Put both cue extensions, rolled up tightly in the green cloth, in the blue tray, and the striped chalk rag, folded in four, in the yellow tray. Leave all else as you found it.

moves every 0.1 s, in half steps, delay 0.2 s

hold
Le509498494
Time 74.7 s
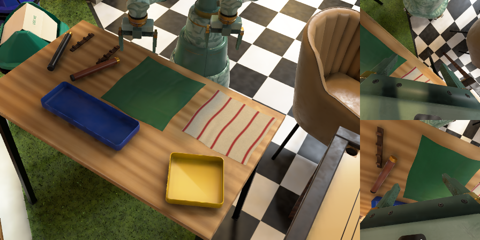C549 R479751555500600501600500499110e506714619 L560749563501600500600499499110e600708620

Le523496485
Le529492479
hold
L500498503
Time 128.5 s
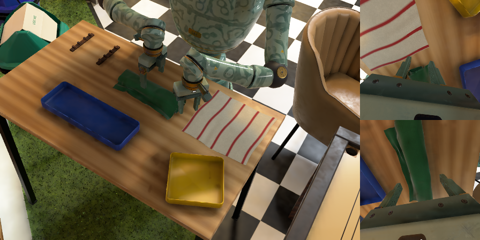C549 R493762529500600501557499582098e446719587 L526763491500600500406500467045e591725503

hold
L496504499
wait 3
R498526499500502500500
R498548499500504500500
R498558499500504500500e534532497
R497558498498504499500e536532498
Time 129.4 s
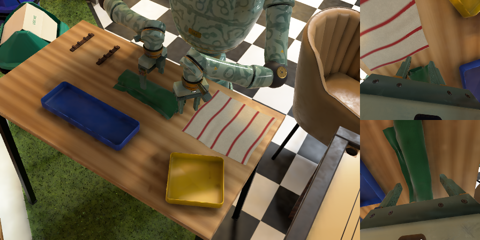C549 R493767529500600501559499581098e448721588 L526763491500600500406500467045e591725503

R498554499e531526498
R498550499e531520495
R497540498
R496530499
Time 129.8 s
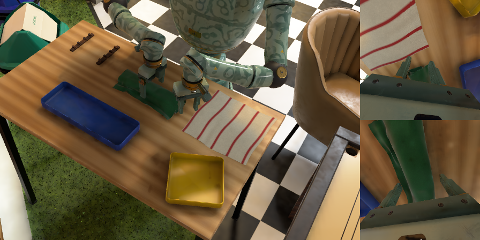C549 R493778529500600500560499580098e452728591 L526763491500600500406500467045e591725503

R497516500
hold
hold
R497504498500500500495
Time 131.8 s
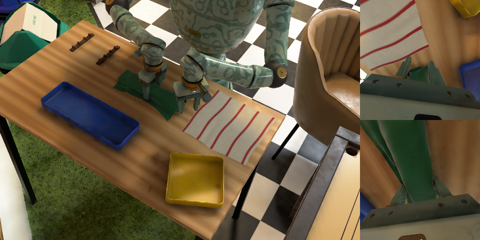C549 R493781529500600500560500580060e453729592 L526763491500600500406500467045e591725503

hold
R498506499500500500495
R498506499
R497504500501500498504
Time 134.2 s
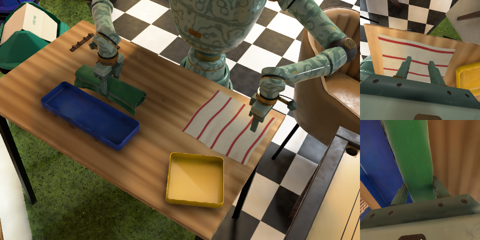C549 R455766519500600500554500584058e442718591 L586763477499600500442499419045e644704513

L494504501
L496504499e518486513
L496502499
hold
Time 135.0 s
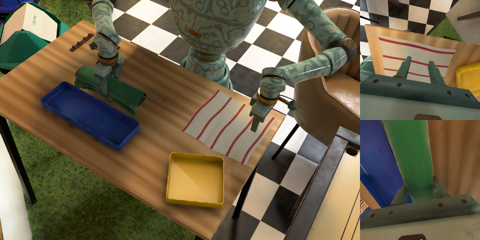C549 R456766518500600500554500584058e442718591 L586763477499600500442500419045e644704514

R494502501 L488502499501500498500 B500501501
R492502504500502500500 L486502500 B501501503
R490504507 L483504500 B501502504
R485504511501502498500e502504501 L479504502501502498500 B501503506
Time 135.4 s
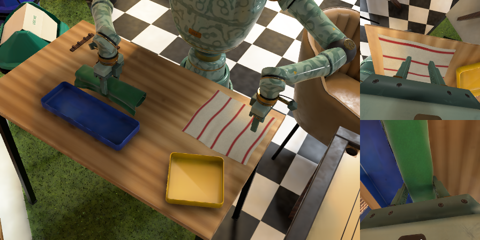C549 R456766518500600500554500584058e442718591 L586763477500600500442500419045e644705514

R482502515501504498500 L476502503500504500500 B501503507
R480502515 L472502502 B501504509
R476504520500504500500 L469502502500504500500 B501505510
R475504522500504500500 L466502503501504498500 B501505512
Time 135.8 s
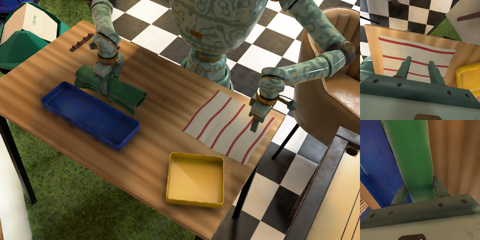C549 R455766519500600500554500584058e441719590 L586763477500600500442500419045e644708513

R473502525500506500500 L463502503501504498500 B501506513
R469502527501506498500 L459502503502506501500 B501506514
R468504529501506498500 L456502503502506501500 B502507515
R467504533500506500500 L452502505500506500500 B502508517
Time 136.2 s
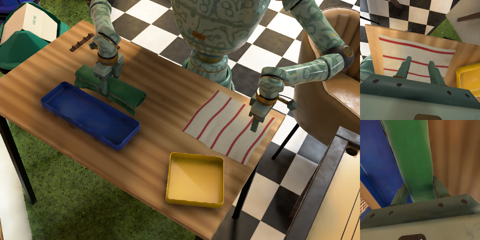C549 R455766519500600500554500584058e440719590 L586763477500600500442500419045e644712512

R466504535502508501500 L450502504500506500500 B502508518
R462502537503508500500 L449502506500508500500 B502508519
R458502539501508498500 L447500506500508500500 B502509520
R458504542500508500500 L445502505500508500500 B502509520
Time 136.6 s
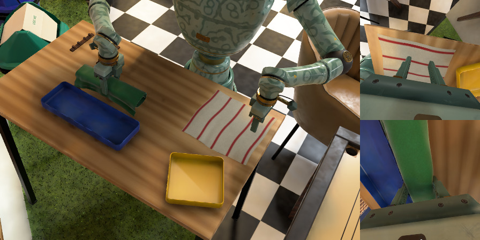C549 R455766519500600501554499584058e438719589 L586763477500600500442500419045e644716511

R458504542500508500500 L444502507500508500500e481516499 B503510521
R454504544500508500500 L441502507500508500500e480516498 B503510522
R454504544501510498500 L439502506502508501500e479514495 B503510523
R452504547501510498500 L438502505500510500500e479512495 B502511524
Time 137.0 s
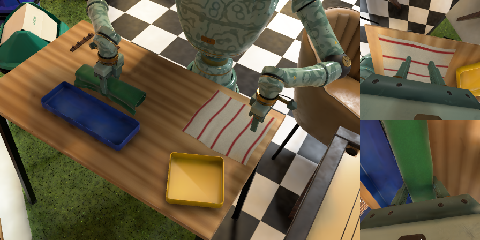C549 R455766519500600500554500584058e436718589 L586763477500600500442500419045e644720510

R451504549500510500500 L437500507500510500500e477510494 B502511524
R454502548500508500500 L437500507500510500500e476508495 B503511524
R453504550501508498500 L434502507500510500500e476510495 B503511525
R448504549501510498500 L432502506502510501500e476510495 B503512526
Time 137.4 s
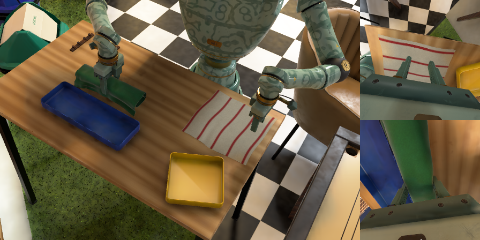C549 R456766519500600500554500584058e436716589 L586763477500600500442500419045e644723509

R450504550502510501500 L434502507502510501500 B503512526
R451502549502510501500 L437500507500510500500 B503511525
R451504551501510498500 L437502507500510500500 B503511525
R450502550501510498500 L435502505500510500500 B503511525
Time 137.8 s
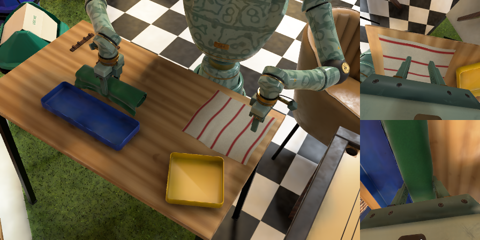C549 R456766518500600500554500584058e436711588 L586763477500600501442501419045e644724508

R453502550500510500500 L438502505500510500500 B503511525
R455500549500510500500 L439502506499508502500e473510500 B503510525
R457500550500510500500 L443500508499508502500e472512502 B503510524
R457500550502508501500 L444500507499510502500 B503510524
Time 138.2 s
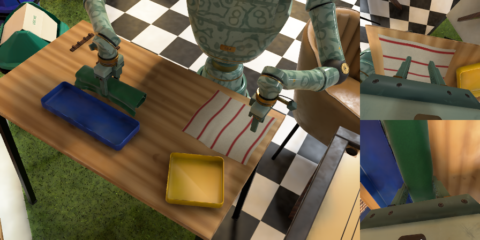C549 R456767518501600500554499584058e436704587 L586763477500600501442501419045e645725508

R461498548502508501500 L447500506500510500500 B503509523
R465494546500508500500 L451500507500508500500 B504509522
R465494546500508500500 L453498508499508502500 B503509522
R464496543500508500500 L453500508499508502500 B502510521
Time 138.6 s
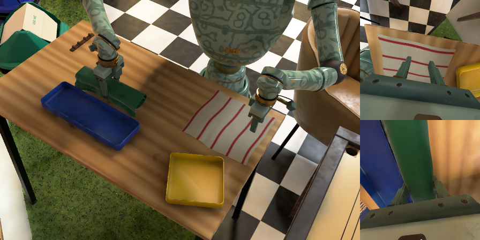C549 R455767518501600500554499584058e437694586 L585763476501600501442501418045e647725509

R463496542500508500500 L453498508499508502500 B502510520
R464496541500508500500 L452496505500508500500e456504496 B502510519
R466498537502508501500 L455498505500508500500 B501510518
R469498534500508500500 L459500506500506500500 B501509517
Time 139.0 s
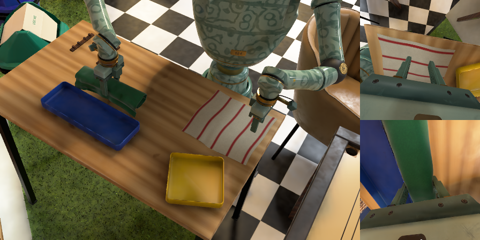C549 R455767517501600500554499584058e440683582 L586763476500600500442501418045e647726510

R473496532500506500500 L464498506499506502500 B501508516
R474498530500504500500 L465498505499506502500 B501507514
R476498527500504500500 L468500504500506500500 B501506513
R477498525500506500500 L470498504500504500500 B502505512
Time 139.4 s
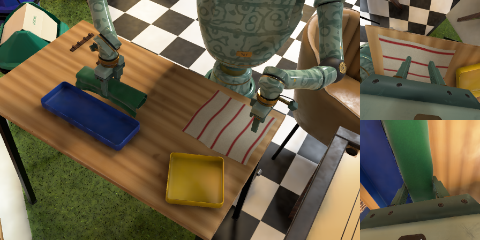C549 R456767517500600500554500584058e444674578 L586763477500600501442500418045e647726512

R479496522 L475498504500504500500 B502505511
R485496518500504500500 L479498502 B501504509
R488496516 L483500503499502502500 B500503507
R488498514500502500500 L486498502497502500500 B501503506
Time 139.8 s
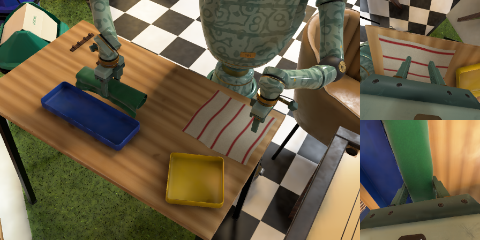C549 R456767517500600500554499584058e446669575 L587763476500600501442501418045e647725512

R490498510500502500500e502486497 L488498504500502500500 B501503505
R497496505 L493500500500502500500
R498496506 B500500501
hold
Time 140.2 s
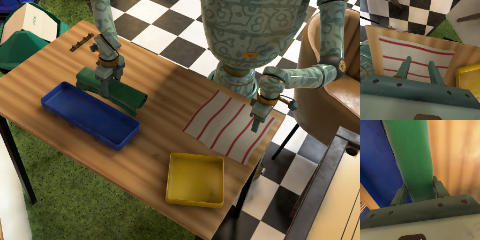C549 R456767517500600500554500584058e448666573 L587763476500600500442500418045e647725513

hold
hold
hold
hold
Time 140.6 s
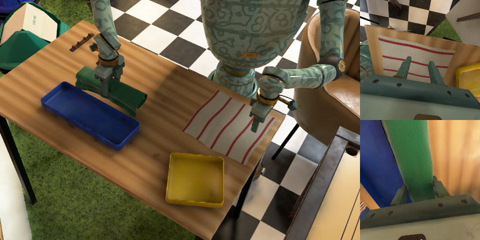C549 R456767517500600500554500584058e448666573 L587764476500600500442500418045e646725513

hold
hold
hold
hold
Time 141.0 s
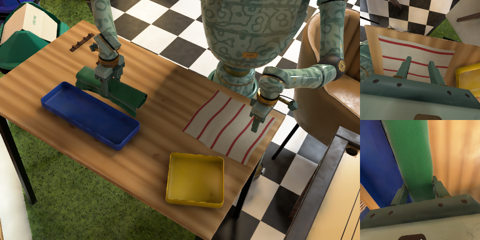C549 R456767517500600500554500584058e448666573 L587763476500600500442500418045e646725513

hold
R481502479
R462506456
R456506444
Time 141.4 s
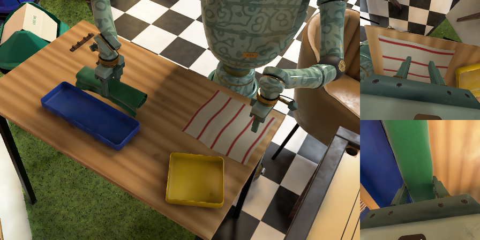C549 R455767516500600500554499584058e448667572 L587763476500600500442500418045e646725513

R460504442
R464502443
R466504447
R471512458
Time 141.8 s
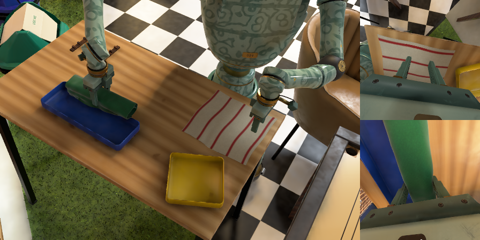C549 R446769504501600501554499584058e447681568 L587763476500600500442500418045e647725513

R480518469
R486524475498500503500
R488528479
R488526482
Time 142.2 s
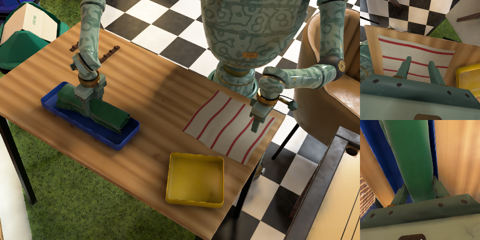C549 R441773497501600501554499584058e449692564 L587763476500600500442500418045e647725513

R490522486
R494518491
R496512495
R498506496
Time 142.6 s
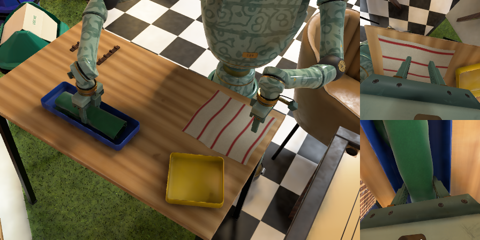C549 R439779493500600500554500584058e451699560 L587763476500600500442500418045e647725513

R498504499500500500512
hold
hold
hold
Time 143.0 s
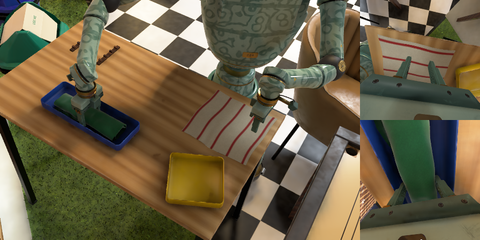C549 R439780493500600500554500584070e452700560 L587764476500600500442500418045e646725513

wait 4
R503496502
R505494503
hold
hold
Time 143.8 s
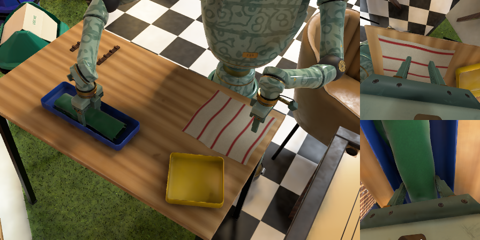C549 R439780493500600500554500584070e452699560 L587763476500600500442500418045e646725513

R499498502
hold
R500494500
R500480500
R500464500
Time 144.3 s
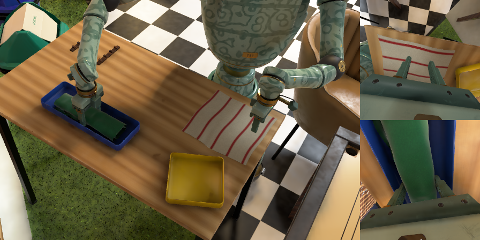C549 R439779493500600500554500584070e451699560 L587763476500600500442500418045e646725513

R502446501
R506434502
R527430504
R553434508
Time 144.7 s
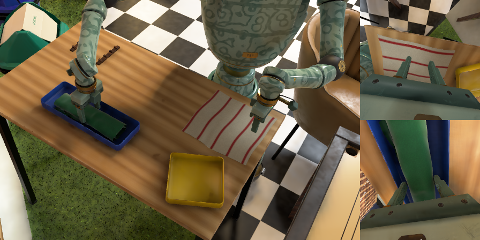C549 R439771493500600500554500584070e450693562 L587763476500600500442500418045e646725513

R578448511
R594462513501500498495
R601476513
R603484514501500498495
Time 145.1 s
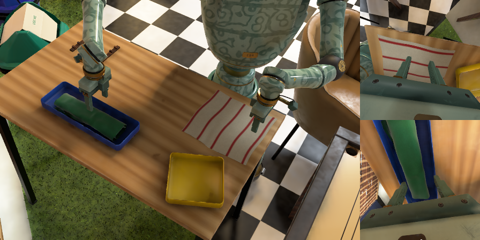C549 R452758495499600500554501584070e448685565 L587763476500600500442500418045e646725513

R607488515
R608490513501502498495
R608494513
R607498515501500498495
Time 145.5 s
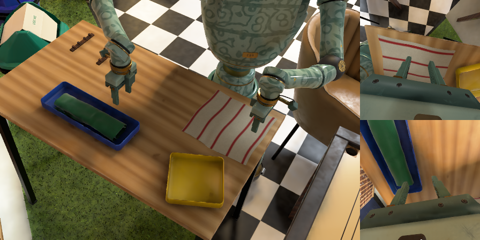C549 R473755497499600500554500584055e449688564 L587763476500600500442500418045e646725513

R606500513
R604502512501502498495
R604504512
R601504513
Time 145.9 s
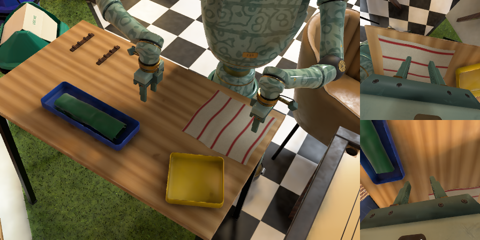C549 R496754500500600500555500584045e452698556 L587763476500600500442500418045e646725513

R598504513
R597506512
R594508513
R590510512
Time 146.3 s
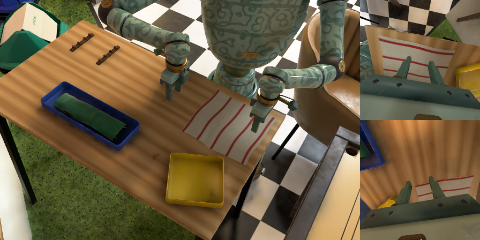C549 R517755502500600500555500583045e460708544 L587763476500600500442500418045e646725513

R585512511
R581514511498502499500
R575520509
R563524508e550534474
